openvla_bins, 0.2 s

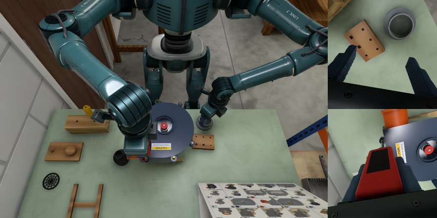R -60 97 508, 0 50 87, 0 -87 50, 42. L 197 35 799, 1 50 87, 77 -56 31, 79. Base. Camera 1635, -1 -50 -87

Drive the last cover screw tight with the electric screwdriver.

128 128 128 128 128 128 67 128 128 128 128 128 128 184 128 128 128
